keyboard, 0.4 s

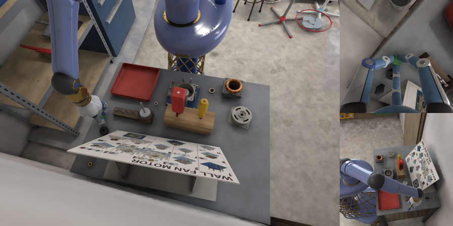R -327 664 306, 0 100 0, 100 0 0, 13, tips 0 -14 146, 14 7 146, -12 7 146. Base. Camera 688, -4 90 43, 100 5 0

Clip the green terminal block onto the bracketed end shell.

> r14 x13
